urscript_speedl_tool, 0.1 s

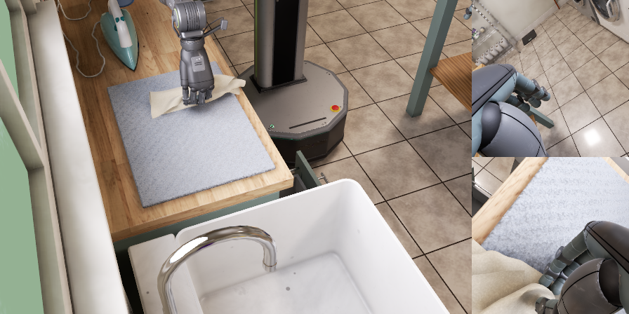R -133 973 1163, -18 91 36, 27 40 -87, 12, tips 18 40 147, 25 70 150, 5 69 148, -15 71 146, -33 87 130. L 705 873 1314, 0 100 0, -34 0 94, 114, tips 18 13 147, 25 -124 148, 5 -124 149, -15 -125 145, -33 -123 122. Camera 1879, -2 73 68, 100 3 0

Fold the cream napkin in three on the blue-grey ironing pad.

speedl(in_tool([0.006, 0.015, -0.036, 0.00, 0.00, 0.00]), a=5) # right
rq_move(183) # right
set_thumb([0.003, 0.021, 0.000]) # right
set_index([0.000, 0.000, 0.000]) # right
set_middle([0.001, -0.012, 0.005]) # right
set_ring([-0.007, 0.049, 0.004]) # right
set_little([0.000, 0.000, 0.000]) # right
speedl(in_tool([0.000, 0.000, 0.000, 0.00, 0.00, 0.00]), a=5) # left
rq_move(0) # left
set_thumb([0.000, 0.000, 0.000]) # left
set_index([0.000, 0.000, 0.000]) # left
set_middle([0.000, 0.000, 0.000]) # left
set_ring([0.000, 0.000, 0.000]) # left
set_little([0.000, 0.000, 0.000]) # left
